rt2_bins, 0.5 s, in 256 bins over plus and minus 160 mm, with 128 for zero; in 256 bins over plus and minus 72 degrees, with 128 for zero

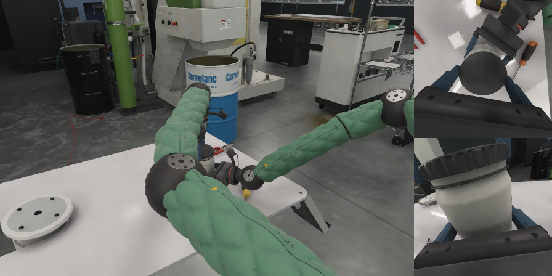R 1022 39 81, 84 52 -14, 53 -85 0, 100. L 1017 36 179, 0 0 -100, -78 63 0, 99. Camera 220 523 695, 75 -49 -45, -55 -83 -2

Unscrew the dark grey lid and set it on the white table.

0 128 128 128 128 128 128 45 128 127 128 128 128 189 49
